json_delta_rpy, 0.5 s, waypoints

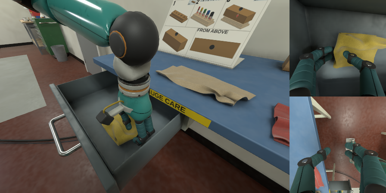R 273 -402 984, 1 1 -100, -100 0 -1, 36, tips 0 -27 146, 12 26 146, -12 26 147. L 288 231 769, 0 10 -99, 0 99 10, 27, tips 0 22 146, 12 -22 146, -12 -22 147. Base. Head 46 36. Camera 169 63 1032, 57 58 -58, 72 -70 0

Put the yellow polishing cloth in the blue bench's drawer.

{"right": {"position": {"x": 0.4, "y": 0.9, "z": 0.4}, "rotation": {"roll": -0.3, "pitch": -0.2, "yaw": 0.1}, "thumb": {"thumb_x": 0.0, "thumb_y": 0.1, "thumb_z": 0.0}, "index": {"index_x": 0.0, "index_y": 0.1, "index_z": -0.1}, "middle": {"middle_x": 0.0, "middle_y": 0.9, "middle_z": 0.3}}, "left": {"position": {"x": -1.3, "y": -7.1, "z": 2.0}, "rotation": {"roll": -8.8, "pitch": 0.5, "yaw": 0.0}, "grip": 0.22, "thumb": {"thumb_x": 0.0, "thumb_y": 0.5, "thumb_z": -0.1}, "index": {"index_x": 0.0, "index_y": -0.1, "index_z": -0.1}, "middle": {"middle_x": 0.0, "middle_y": -0.6, "middle_z": 0.1}}, "base": {"forward": -0.9, "left": 0.4, "turn_left": 0.0}, "head": {"pan": -0.1, "tilt": 0.0}}
